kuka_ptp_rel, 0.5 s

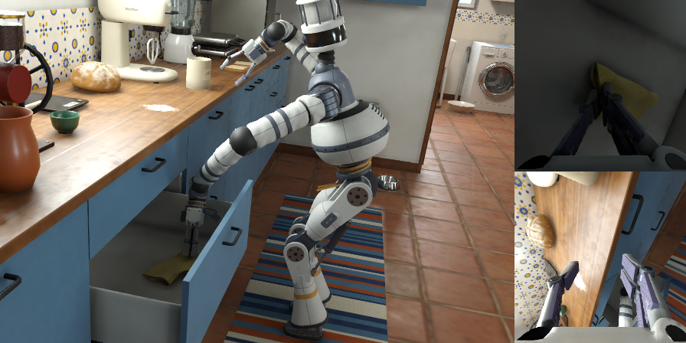R joints 149 29 94 120 -93 -83 -10, 415 -26 1021, 65 18 -74, -72 -19 -67, 70. L joints 88 39 60 67 -116 -63 58, 402 415 487, -7 47 -88, -14 87 48, 5. Torso joints 378. Camera -55 1882 1363, 16 -92 -35, -97 -20 9

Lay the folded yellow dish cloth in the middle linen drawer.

L: PTP_REL {A1 -1.10, A2 -0.62, A3 2.43, A4 -3.10, A5 2.83, A6 -1.34, A7 0.38}
L: GRIP(1.5)
